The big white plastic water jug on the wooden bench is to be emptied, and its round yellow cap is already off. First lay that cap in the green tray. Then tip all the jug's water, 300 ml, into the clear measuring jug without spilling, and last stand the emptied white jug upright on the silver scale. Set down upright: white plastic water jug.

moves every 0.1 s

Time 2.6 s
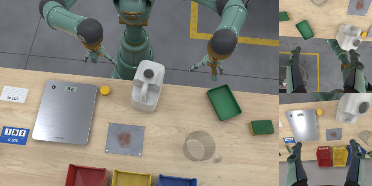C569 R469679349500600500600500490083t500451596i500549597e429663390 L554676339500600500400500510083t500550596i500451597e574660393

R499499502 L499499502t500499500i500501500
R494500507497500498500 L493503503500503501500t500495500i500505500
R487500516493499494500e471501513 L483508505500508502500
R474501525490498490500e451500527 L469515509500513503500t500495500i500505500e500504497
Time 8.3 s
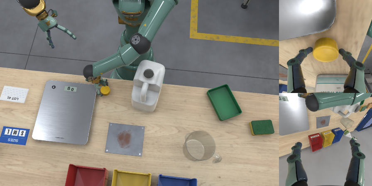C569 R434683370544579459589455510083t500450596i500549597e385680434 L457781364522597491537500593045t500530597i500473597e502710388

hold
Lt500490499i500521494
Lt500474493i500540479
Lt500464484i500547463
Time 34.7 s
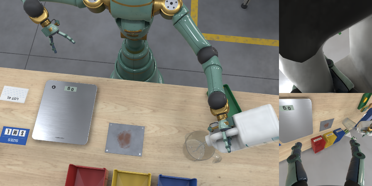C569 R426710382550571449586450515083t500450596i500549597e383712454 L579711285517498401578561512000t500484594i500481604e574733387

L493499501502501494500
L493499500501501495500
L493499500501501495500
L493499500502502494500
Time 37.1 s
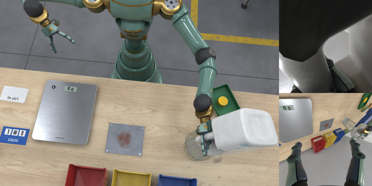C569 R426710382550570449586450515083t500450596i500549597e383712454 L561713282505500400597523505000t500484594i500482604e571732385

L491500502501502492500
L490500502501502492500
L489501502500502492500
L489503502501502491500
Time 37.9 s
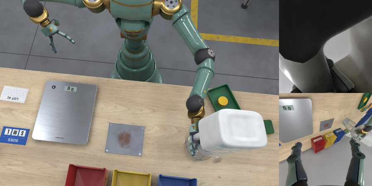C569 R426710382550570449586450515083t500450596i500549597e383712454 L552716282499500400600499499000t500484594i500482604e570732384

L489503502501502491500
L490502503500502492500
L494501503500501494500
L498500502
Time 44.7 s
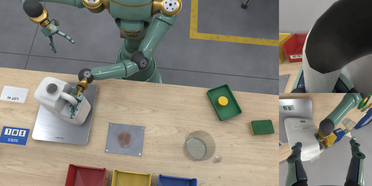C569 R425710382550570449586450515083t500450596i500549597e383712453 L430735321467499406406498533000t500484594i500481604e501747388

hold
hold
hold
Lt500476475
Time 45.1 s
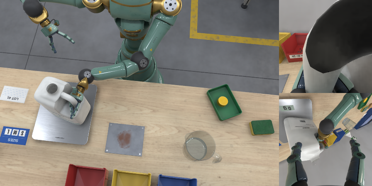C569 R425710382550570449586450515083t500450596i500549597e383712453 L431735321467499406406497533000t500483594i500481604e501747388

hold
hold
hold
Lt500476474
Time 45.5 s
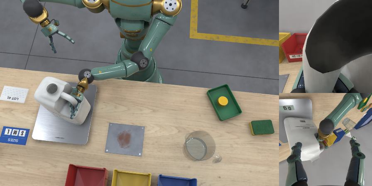C569 R425710382550570449586450515083t500450596i500549597e383712453 L431735321467499406406498533000t500483594i500481604e501747388

hold
hold
hold
hold
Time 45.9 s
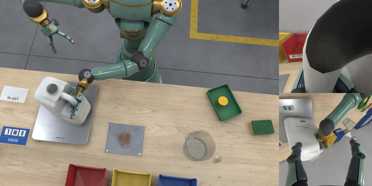C569 R425710382550570449586450515083t500450596i500549597e383712453 L431735321467499406406498533000t500483593i500481604e501747388

hold
hold
hold
hold
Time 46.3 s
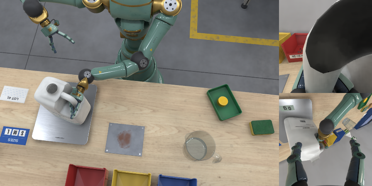C569 R425710382550570449586450515083t500450596i500549597e383712453 L431735321467499406406498533000t500483593i500481604e501747388

hold
Lt500476473
hold
hold
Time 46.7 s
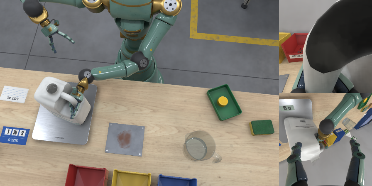C569 R425710382550570449586450515083t500450596i500549597e383712453 L431735321467499406406498533000t500483593i500481604e501747388

hold
hold
hold
hold
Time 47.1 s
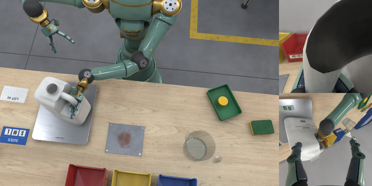C569 R425710382550570449586450515083t500450596i500549597e383712453 L431735321467499406406498533000t500483593i500481604e501747388

hold
Lt500476473
hold
hold
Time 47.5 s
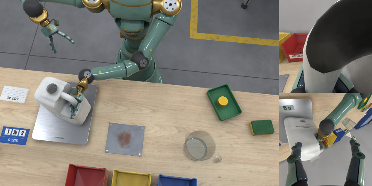C569 R425710382550570449586450515083t500450596i500549597e383712453 L431735321467499406406498533000t500483593i500481604e501747388

hold
Lt500476472
hold
hold
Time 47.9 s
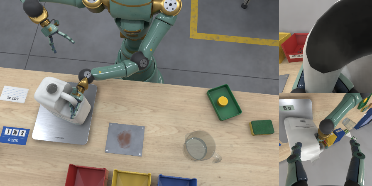C569 R425710382550570449586450515083t500450596i500549597e383712453 L431735321467499406406498533000t500483593i500481604e501747388

hold
hold
hold
hold
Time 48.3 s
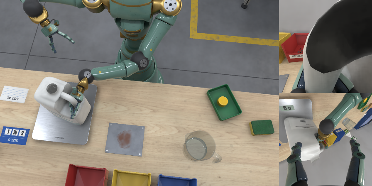C569 R425710382550570449586450515083t500450596i500549597e383712453 L431735321467499406406498533000t500483593i500481604e501747388

hold
hold
hold
hold
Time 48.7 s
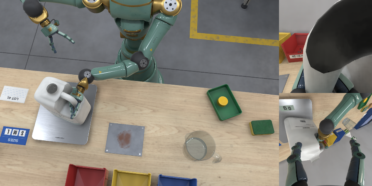C569 R425710382550570449586450515083t500450596i500549597e383712453 L431735321467499406406498533000t500483593i500481604e501747388

hold
hold
hold
hold
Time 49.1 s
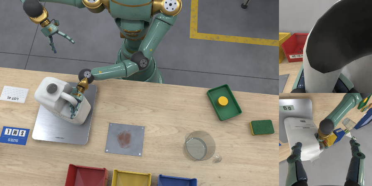C569 R425710382550570449586450515083t500450596i500549597e383712453 L431735321467499406406498533000t500483593i500481604e501747388

hold
hold
hold
hold
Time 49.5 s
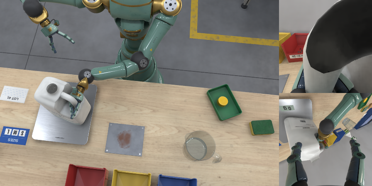C569 R425710382550570449586450515083t500450596i500549597e383712453 L431735321467499406406498533000t500483593i500481604e501747388

hold
hold
hold
L502501501
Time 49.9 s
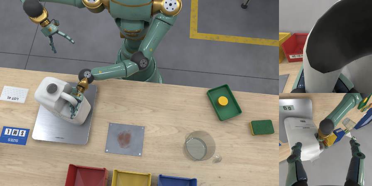C569 R425710382550570449586450515083t500450596i500549597e383712453 L431735321467499406406498533000t500483593i500481604e501747388

L502503501
L502504501
L502505501
L501505501
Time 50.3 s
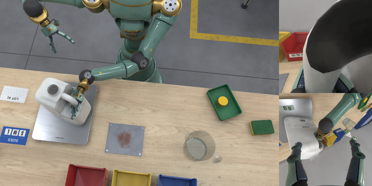C569 R425710382550570449586450515083t500450596i500549597e383712453 L431737321467499406406497533000t500483593i500481604e502748388

L501504501
L501504502
L501504501
L502504501
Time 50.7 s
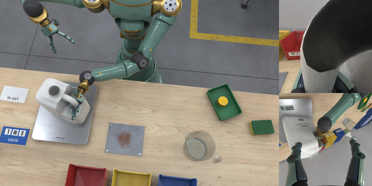C569 R426710382550570449586450515083t500450596i500549597e383712453 L430739320467499406406497533000t500483593i500481604e501749389

L502499501500500500500
hold
hold
hold
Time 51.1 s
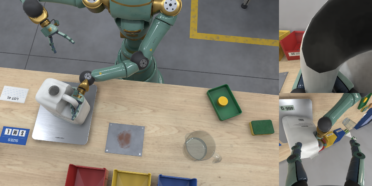C569 R425710382550570449585450515083t500450596i500549597e383712453 L430739320467500406406498533000t500483593i500481604e501749389

hold
hold
hold
Lt500492493i500510499
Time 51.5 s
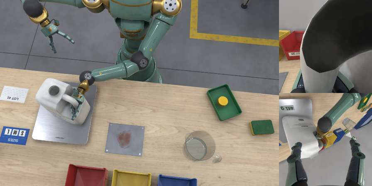C569 R425710382550570449586450515083t500450596i500549597e383712453 L431739320467500406406498533000t500483593i500481604e501749389

Lt500514506i500479497
Lt500518507i500472494
Lt500517507i500463488
Lt500511503i500457475
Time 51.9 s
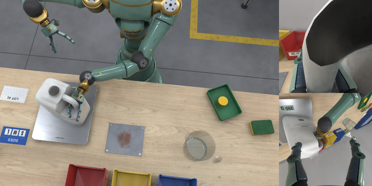C569 R425710382550570449586450515083t500450596i500549597e383712453 L431739320467500406406497533030t500498600i500457600e501749389

Li500479488
Lt500502500i500505501
Li500519510
Li500519508
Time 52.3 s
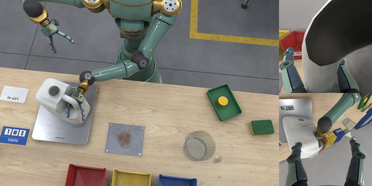C569 R425710382550570449586450515083t500450596i500549597e383712453 L431739320467500406406497533047t500503601i500445593e501749389

hold
hold
hold
Li500501500
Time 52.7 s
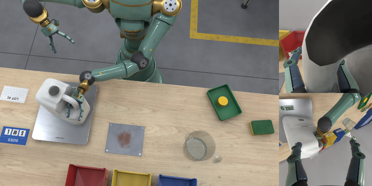C569 R425710382550570449586450515083t500450596i500549597e383712453 L431739320467500406406497533036t500503601i500456597e501749389

L502498501
hold
hold
hold
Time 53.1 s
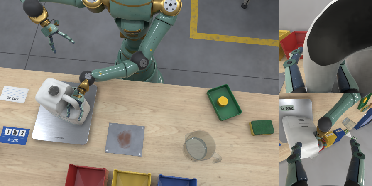C569 R425710382550570449586450515083t500450596i500549597e383712453 L431739320467500406406497533035t500503601i500456597e501749389

L503499510
L504499520
L504498526
L504498529
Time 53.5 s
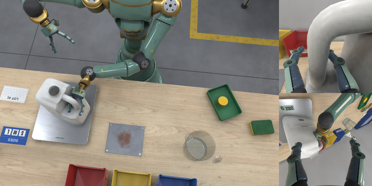C569 R426710382550570449586450515083t500450596i500549597e383712453 L431739327467500406406497533035t500503601i500456597e503753390

L508499533e508515506
L513499537
L515497539
L515494538e508514508
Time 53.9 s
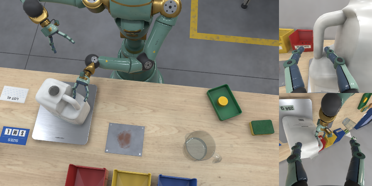C569 R426710382550570449586450515083t500450596i500549597e383712453 L435738343467500406406497533035t500503601i500456597e508761394

L513494533500499500500
L511495528
L509496522
L507497516
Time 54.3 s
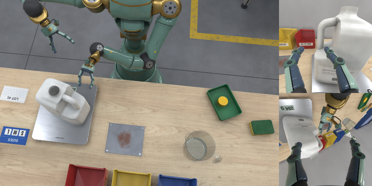C569 R425710382550570449585450515083t500450596i500549597e383712453 L440736355467500405406497533035t500503601i500456597e510765397

L504498509
hold
hold
hold
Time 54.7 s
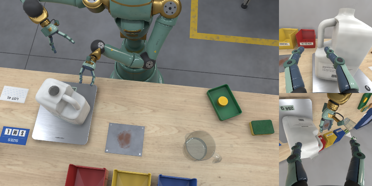C569 R425710382550570449585450515083t500450596i500549597e383712453 L440736357467500405405497533035t500503601i500456597e510766398

hold
hold
hold
hold
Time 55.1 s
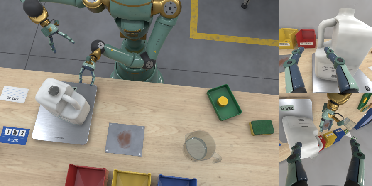C569 R425710382550570449586450515083t500450596i500549597e383712453 L440736357467500405405497533035t500503601i500456597e510766398

hold
hold
hold
hold
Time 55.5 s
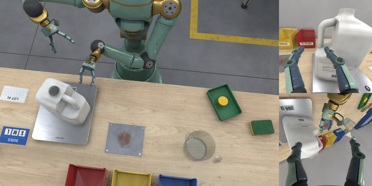C569 R425710382550570449586450515083t500450596i500549597e383712453 L440736357467500405405497533035t500503601i500456597e510766398

hold
hold
hold
hold
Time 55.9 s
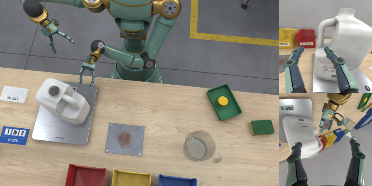C569 R425710382550570449586450515083t500450596i500549597e383712453 L440736357467500405405497533035t500503601i500456597e510766398

hold
hold
hold
hold
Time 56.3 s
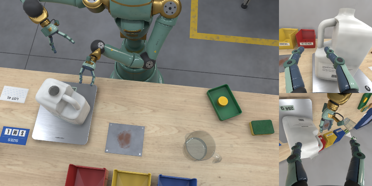C569 R425710382550570449586450515083t500450596i500549597e383712453 L440736357467500405405497533035t500503601i500456597e510766398

done
